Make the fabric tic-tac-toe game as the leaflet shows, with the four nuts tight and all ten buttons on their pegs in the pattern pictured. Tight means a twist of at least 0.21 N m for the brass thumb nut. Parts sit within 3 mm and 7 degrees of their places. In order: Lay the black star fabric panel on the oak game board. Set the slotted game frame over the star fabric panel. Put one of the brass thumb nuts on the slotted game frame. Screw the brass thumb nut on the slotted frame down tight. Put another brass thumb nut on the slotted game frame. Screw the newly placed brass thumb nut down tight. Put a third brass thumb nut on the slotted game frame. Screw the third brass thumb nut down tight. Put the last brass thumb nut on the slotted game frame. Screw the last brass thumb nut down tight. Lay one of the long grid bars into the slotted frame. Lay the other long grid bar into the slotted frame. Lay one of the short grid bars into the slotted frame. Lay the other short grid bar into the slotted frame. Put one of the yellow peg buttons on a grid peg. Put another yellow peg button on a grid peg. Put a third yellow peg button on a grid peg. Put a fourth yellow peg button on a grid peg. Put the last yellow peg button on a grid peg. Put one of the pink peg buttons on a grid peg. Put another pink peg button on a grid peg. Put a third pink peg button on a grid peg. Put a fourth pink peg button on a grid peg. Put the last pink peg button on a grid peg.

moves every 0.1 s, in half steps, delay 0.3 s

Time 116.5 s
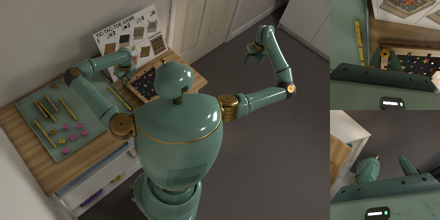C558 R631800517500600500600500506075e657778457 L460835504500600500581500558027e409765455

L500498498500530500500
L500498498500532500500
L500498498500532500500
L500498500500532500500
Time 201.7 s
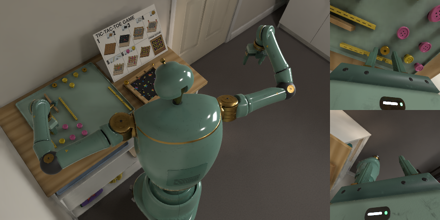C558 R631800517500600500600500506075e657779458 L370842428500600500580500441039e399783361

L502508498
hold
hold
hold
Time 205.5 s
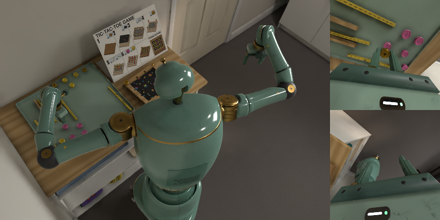C558 R631800517500600500600500506075e657778457 L386829438500600500575500434025e397779366

L580498560500508500500
L580500558500508498500
L580502560502508498500
L580500560502508498500
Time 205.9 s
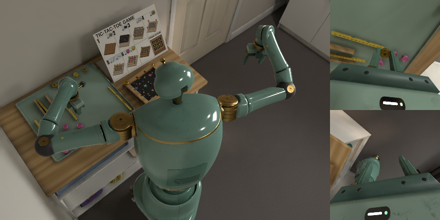C558 R631800517500600500600500506075e657779458 L403829452499600500572500430025e391779379

L580496560500506500500e494502600
L580496560500506500500e502498605
L582494558502508500500
L584500554502508498500
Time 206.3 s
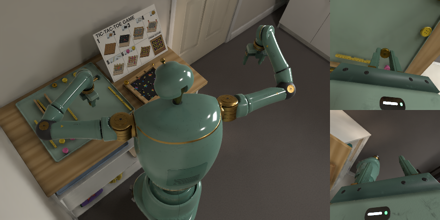C558 R631800517500600500600500506075e657779458 L420829464500600500568500426025e387781397

L587500550500508498500
L589502547500508498500
L593502545502508500500
L596502541502508500500
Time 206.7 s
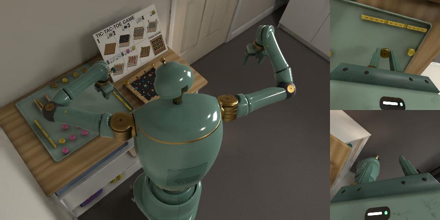C558 R631800517500600500600500506075e657778458 L437829477500600500564500423025e389781420

L597500533500508498500
L595500527500506498500
L595500527502506498500
L599498532502508498500
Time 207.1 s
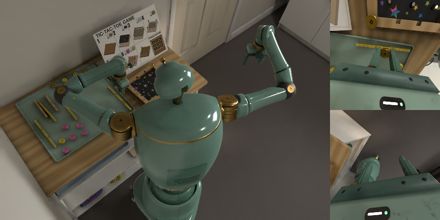C558 R631800517500600500600500506075e657778458 L457830486499600500559500419025e397780442

L601496534500508498500
L597496531500508500500
L595496529502508500500
L593496527502508498500e581502550
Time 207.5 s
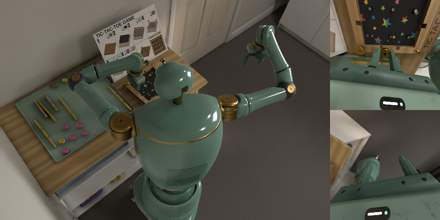C558 R631800517500600500600500506075e657778458 L478830493500600500555500416025e411779459

L591496529502506498500e582506542
L593496529500506498500
L595496527500508498500
L592500525502508498500
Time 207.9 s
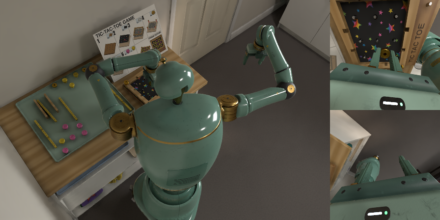C558 R631800517500600500600500506075e657778458 L498829499499600500550500414025e428777472

L582500522502506498500
L566500518502506498500
L555500514
L539502513
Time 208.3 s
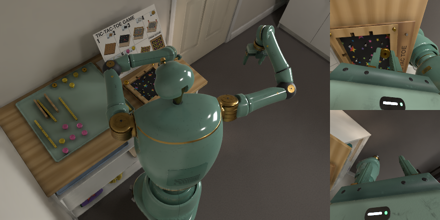C558 R632800517500600500600500506075e657778457 L517829505499600500546500411025e448777479

L525504509500502498500
L513508506
L508510501
L504510498
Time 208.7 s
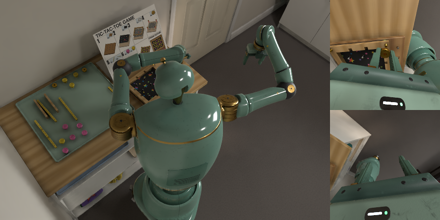C558 R632800517500600500600500506075e657778457 L528830508500600500544500410025e460778481

L500508500
L498506500
hold
hold
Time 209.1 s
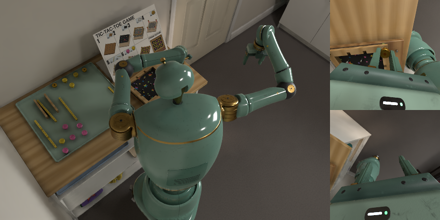C558 R632800517500600500600500506075e657778457 L530832508500600500543500410025e462780481

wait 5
L500502498
L498504498
L498504498e500510500
Le500510500
L500502500
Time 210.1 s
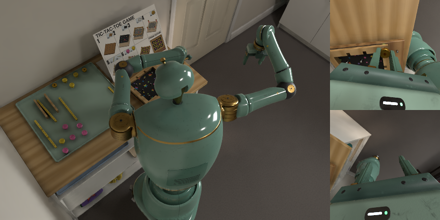C558 R632800517500600500600500506075e657778457 L529833508500600500543500410025e462780481

L502502500
L500502498
L500502498
L500502500
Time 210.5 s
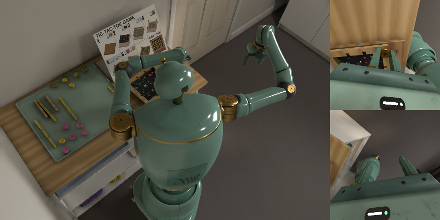C558 R631800517500600500600500506075e657778457 L529834508500600500543500410025e462782481

L500504500
hold
L500502498
L500502496
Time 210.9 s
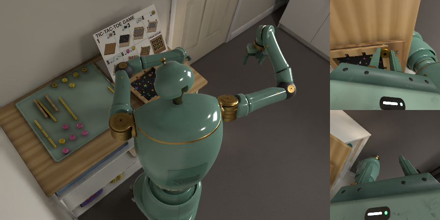C558 R631800517500600500600500506075e657778457 L529834508500600500543500410025e462782481

L500498498
hold
hold
hold
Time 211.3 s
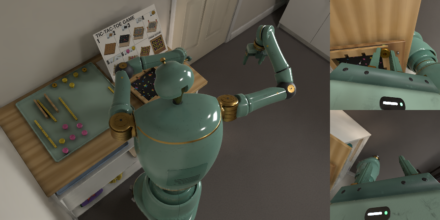C558 R631800517500600500600500506075e657778457 L529835508500600500543500410025e462783481

hold
hold
hold
hold
hold
hold
hold
L498498498
L496498498
hold
hold
hold
L496498498500500502506
hold
hold
L496498498500500500500
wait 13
L496498498500508500500
L496498498500520500500
L496498498500528500500
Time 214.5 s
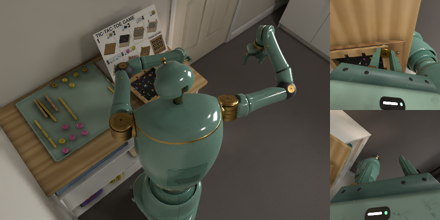C558 R632800517500600500600500506075e657778457 L529835508500600500543500410025e462783481

L496498498500532502500
L496498498500532502500
L496498498500532500500
L496498498500532500500
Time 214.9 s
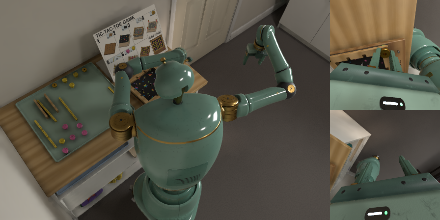C558 R632800517500600500600500506075e657778457 L529835508501600500532500405025e461784481

L496498498500532502500
L496498498500532502500
L496498498500532500500
L496498498500534500500
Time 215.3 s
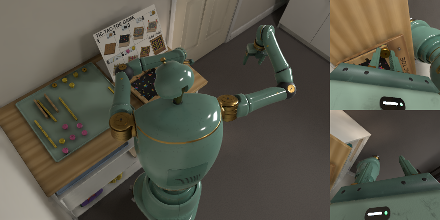C558 R632800517500600500600500506075e657778457 L529835508501600500510500400025e462786481

L496498498500534502500
L496498498500532502500
L496498498500532500500
L496498498500532500500
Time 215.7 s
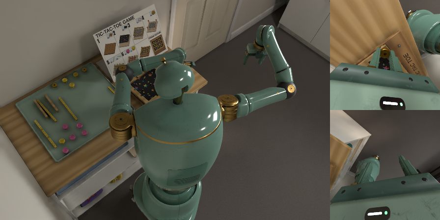C558 R632800517500600500600500506075e657778457 L529835508501600500486500401025e462788481

L496498500500532500500
L496498500500532502500
L496498500502532502500
L496498498502526500500
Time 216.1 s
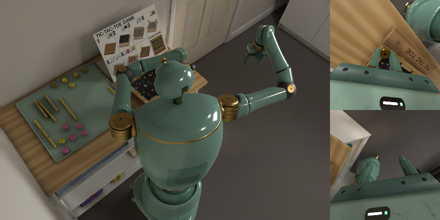C558 R632800517500600500600500506075e657778457 L529835508501600500464500407025e462790481

hold
L496498498500504500500
hold
hold
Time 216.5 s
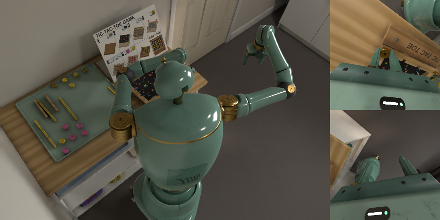C558 R632800517500600500600500506075e657778457 L529835508500600500445500417025e463792481

L496498498500516500500
L496498498500544502500
L496498498500566502500
L496498500500572500500
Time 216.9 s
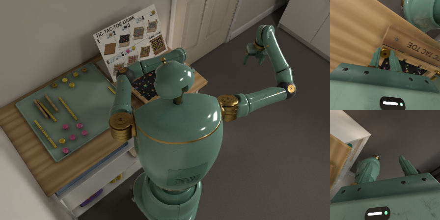C558 R632800517500600500600500506075e657778457 L529835508501600500442500418025e463792481

L496498500500574500500
L496498500500574500500
L494498497500574500500
L494498497500572500500
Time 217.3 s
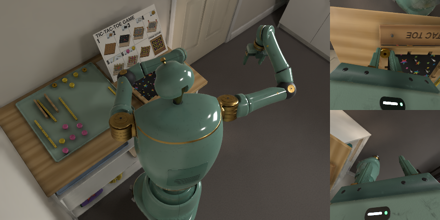C558 R632800517500600500600500506075e657778457 L529835508501600500412500452025e464795480

L494498497500572500500
L496498498502574500500
L496498500502574500500
L496498500500574502500
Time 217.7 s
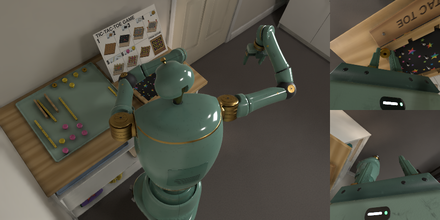C558 R632800517500600500600500506075e657778457 L529835508501600499400501503025e465799479

L496498500500574502500
L496498498500574500500
L496498498500574500500
L496498498500574500500
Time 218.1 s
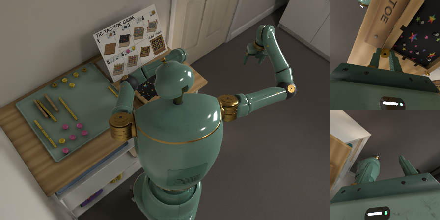C558 R632800517500600500600500506075e657778457 L529835508500600499415500553025e467803478

L496498498500574500500
L496498500500572500500
L496498500500574500500
L496496500502574500500
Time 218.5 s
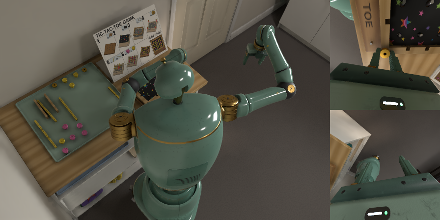C558 R632800517500600500600500506075e657778457 L529835507500600500455500589025e469807477

L494496499502574500500
L494496499500558500500
hold
L496496500502508502500
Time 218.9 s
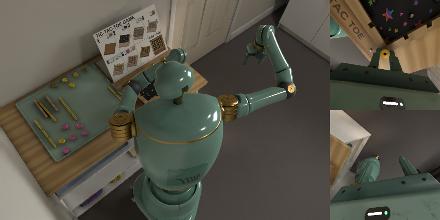C558 R632800517500600500600500506075e657778457 L529835507500600500506500600025e471810476

hold
hold
L498498498500500500514
hold
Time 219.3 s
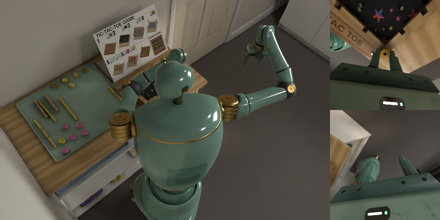C558 R632800517500600500600500506075e657778457 L529835507500600500525500597025e471811475

hold
L500500500
hold
hold
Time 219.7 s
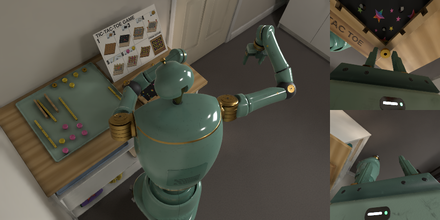C558 R631800517500600500600500506075e657778457 L528835507500600500526500597039e471811475

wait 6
L500498500500496500500
L500498500500474500500
L500498500500450500500
L500500500500438500500
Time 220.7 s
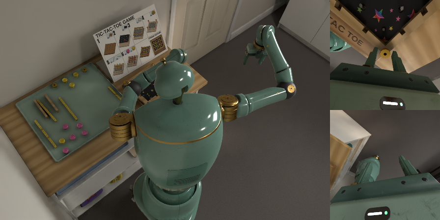C558 R631800517500600500600500506075e657778457 L529835507500600500525500597039e471811475

L500500500500436500500
L500498500500436498500
L500498500500438498500
L500498500500438500500
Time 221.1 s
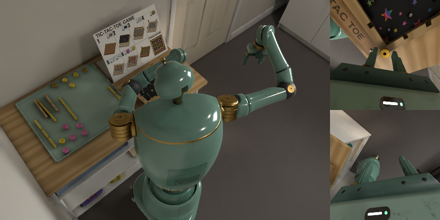C558 R631800517500600500600500506075e657778457 L529835507500600500496500600039e470809476

L500500498500438500500
L500498500500438500500
L500498500500438500500
L500498500500436500500
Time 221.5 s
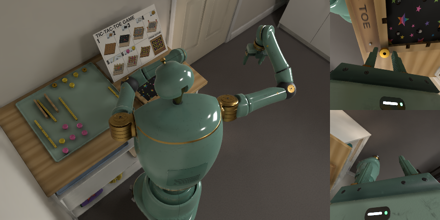C558 R631800517500600500600500506075e657778457 L529835508500600500451500587039e467805478

L500498498500436500500
L500498498500438500500
L500498498500438500500
L498500498500438500500
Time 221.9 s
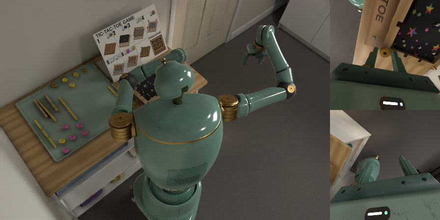C558 R632800517500600500600500506075e657778457 L529835508500600500417500556039e465800479

L498498500500438500500
L500498500500436500500
L500498498500436500500
L500498498500438500500
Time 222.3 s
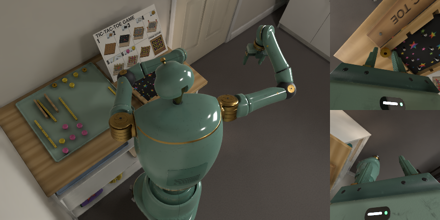C558 R632800517500600500600500506075e657778457 L529835508500600500401500513039e463795480

L498500500500438500500
L498500500500438500500
L500498498500436500500
L500498498500436500500
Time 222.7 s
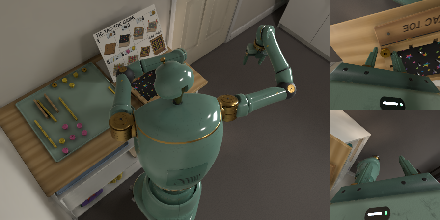C558 R632800517500600500600500506075e657778457 L529835508500600500406500467039e462790481

L500498498500438500500
L500498498500438500500
L500498500500438500500
L500498500500442500500
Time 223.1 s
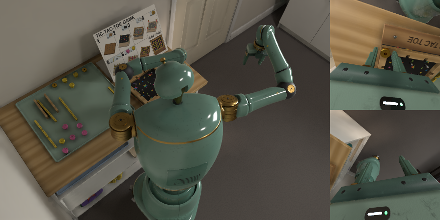C558 R632800517500600500600500506075e657778457 L529835508499600500431500428039e462785481

L500498498500462498500
hold
hold
hold
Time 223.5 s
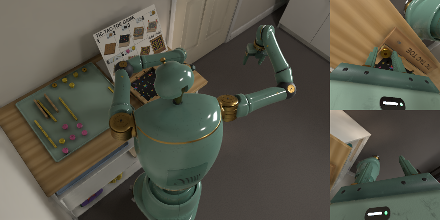C558 R632800517500600500600500506075e657778457 L529835508499600500469500405039e462780481

L500500500
hold
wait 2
L500498498500500500496
hold
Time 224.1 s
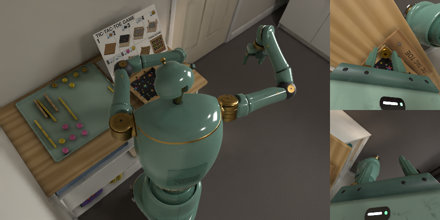C558 R631800517500600500600500506075e657778457 L529835508500600500475500403039e461780481

hold
L500500500500500500496
hold
L500498498500500500496
L500498498
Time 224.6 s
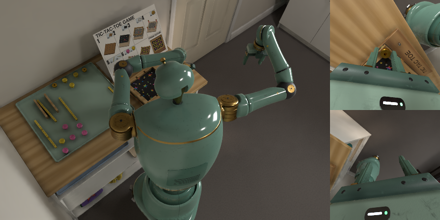C558 R631800517500600500600500506075e657778457 L529835508500600500475500403031e461779481

L500498500502500500496
hold
L500500500500500500496
hold
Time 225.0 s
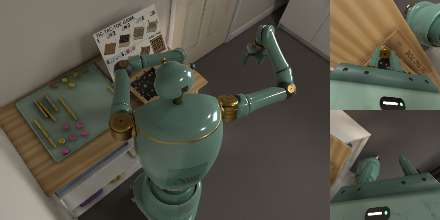C558 R631800517500600500600500506075e657778457 L529835507500600500475500403025e461779481

hold
hold
hold
hold
L500498500
hold
hold
hold
hold
L500498498
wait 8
L498498498500518500500
L498498498500550500500
L498498498500574500500
L498498500500580500500
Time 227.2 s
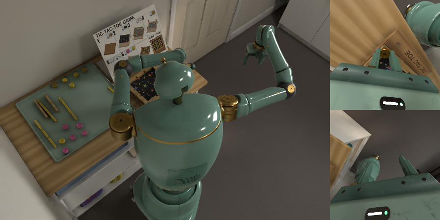C558 R631800517500600500600500506075e657778457 L529835507500600500475500403025e461779481

L498498500500580500500
L498498500500582500500
L498498500500582500500
L500498500502582500500
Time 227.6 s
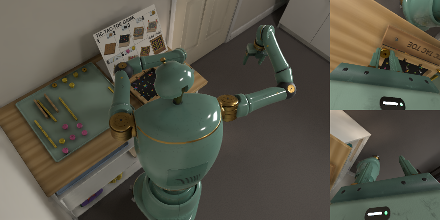C558 R632800517500600500600500506075e657778457 L529835507500600500435500424025e461784481

L500498500502582500500
L500498500500580500500
L498498500500580500500
L498498500500582500500
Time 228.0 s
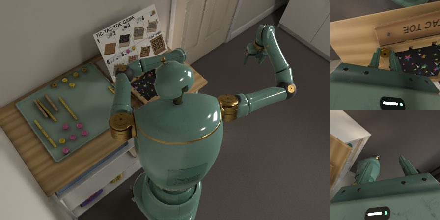C558 R632800517500600500600500506075e657778457 L529835507500600500403500475025e462789481

L498498500500582500500
L500498498500582500500
L500500498500582500500
L500500498500582498500
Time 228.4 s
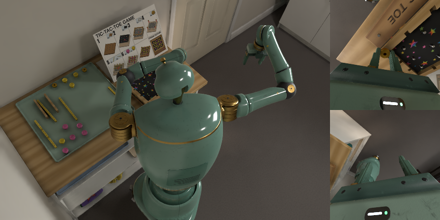C558 R632800517500600500600500506075e657778457 L529835507500600500406500533025e463794480

L500500498500580498500
L500500498500580500500
L500498498500582500500
L500498498500582500500
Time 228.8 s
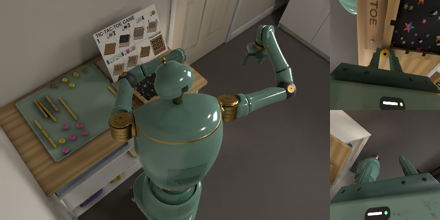C558 R632800517500600500600500506075e657778457 L529835507500600500441500581025e465799479

L500498498500582500500
L500498498500564500500
L500498498500532500500
hold
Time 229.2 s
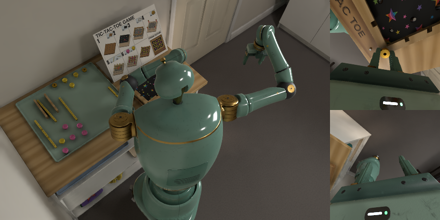C558 R632800517500600500600500506075e657778457 L529835508500600500497500600025e467804478

hold
L500498498500500500515
hold
hold
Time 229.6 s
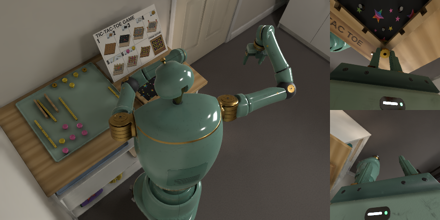C558 R631800517500600500600500506075e657778457 L529835508500600500526500597025e468806477

hold
hold
hold
hold
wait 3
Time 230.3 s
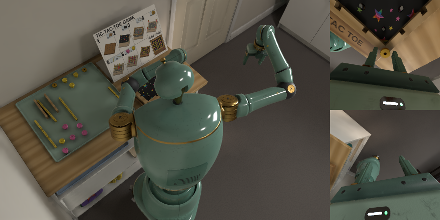C558 R632800517500600500600500506075e657778457 L529835507500600500526500597040e468806477

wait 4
L500500500500486500500
L500500500500462500500
L500498500500444500500
L500498498500436500500
L500498498500436500500
L498498498500438500500
